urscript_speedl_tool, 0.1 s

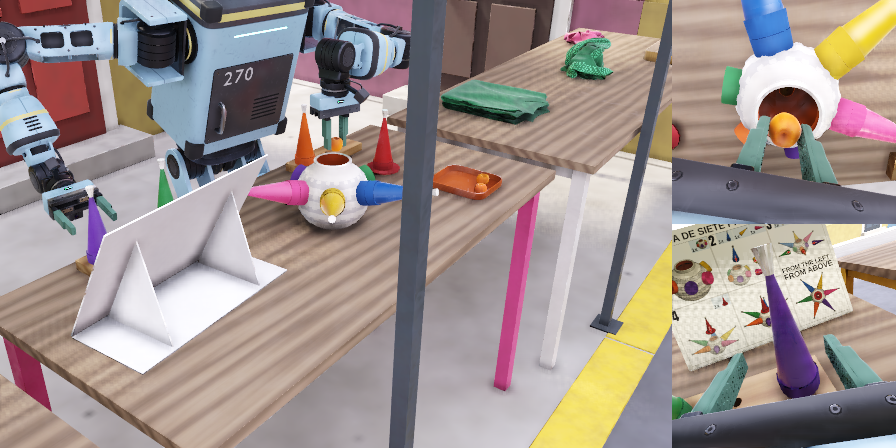R -527 695 1343, 67 21 -71, -73 2 -69, 84. L 0 592 1558, 0 100 0, -84 0 -53, 31. Base. Camera 797, 0 46 89, 100 0 0

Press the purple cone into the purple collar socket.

speedl(in_tool([0.000, 0.000, 0.000, 0.00, 0.00, 0.00]), a=5) # right
rq_move(60) # right
speedl(in_tool([-0.006, 0.010, -0.001, 0.02, -0.02, -0.06]), a=5) # left
rq_move(187) # left
set_base([0.000, 0.000, 0.00])
